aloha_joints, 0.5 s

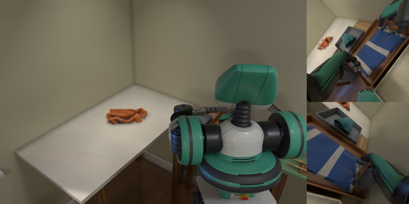R joints 54 40 -43 65 76 -60 -36, 626 -267 56, 1 1 -100, 74 67 1, 41, tips 15 19 124, 23 75 125, 6 75 125, -10 40 66, -21 39 59. L joints 81 -5 -88 79 48 -101 109, 453 -135 113, -12 -6 -99, -88 -46 14, 2, tips 15 -38 124, 24 -56 125, 6 -56 125, -10 -40 66, -21 -40 59. Torso joints 274. Base. Camera -786 404 1072, 85 -7 -51, -8 -100 0
[1.417, -0.089, -1.537, 1.386, 0.843, -1.765, 1.907, 0.02, 0.015, -0.038, 0.124, 0.024, -0.056, 0.125, 0.006, -0.056, 0.125, -0.010, -0.040, 0.066, -0.021, -0.040, 0.059, 0.950, 0.695, -0.745, 1.138, 1.325, -1.047, -0.622, 0.43, 0.015, 0.019, 0.124, 0.023, 0.075, 0.125, 0.006, 0.075, 0.125, -0.010, 0.040, 0.066, -0.021, 0.039, 0.059, 0.274, 0.000, 0.000, 0.000]

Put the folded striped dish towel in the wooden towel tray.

[1.417, -0.090, -1.538, 1.386, 0.843, -1.765, 1.907, 0.03, 0.015, -0.038, 0.124, 0.024, -0.055, 0.125, 0.006, -0.055, 0.126, -0.010, -0.040, 0.067, -0.021, -0.040, 0.060, 1.073, 0.615, -0.828, 1.011, 1.238, -1.188, -0.576, 0.19, 0.015, 0.032, 0.124, 0.023, 0.063, 0.125, 0.006, 0.063, 0.125, -0.010, 0.040, 0.065, -0.021, 0.039, 0.059, 0.274, 0.000, 0.000, 0.000]
